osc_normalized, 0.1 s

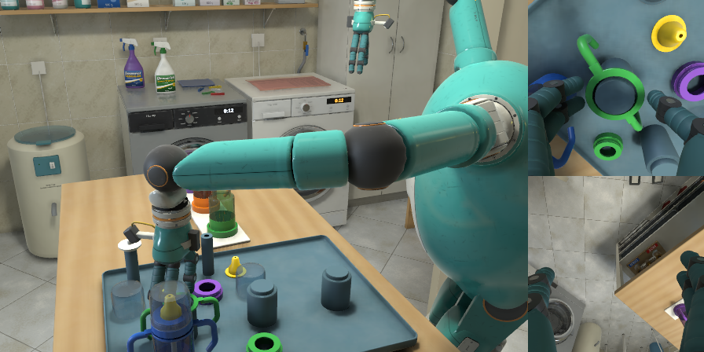R 336 -284 338, 0 0 -100, 0 100 0, 126, tips 0 -75 146, 12 74 147, -12 74 147. L 465 580 75, -1 0 -100, 9 -100 -1, 66, tips 0 42 145, 12 -41 147, -12 -41 147. Base. Camera 87 1192 580, 32 -87 -37, -94 -35 0

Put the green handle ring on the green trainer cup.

[0.000, 0.000, 0.000, 0.000, 0.000, 0.000, -1.00, 0.000, 0.000, 0.000, 0.000, 0.000, 0.000, 0.000, 0.000, 0.000, -0.001, 0.003, -0.001, 0.000, 0.000, 0.000, 0.09, 0.000, -0.013, 0.000, 0.000, 0.012, 0.000, 0.000, 0.011, 0.000, 0.000, 0.000, 0.000]
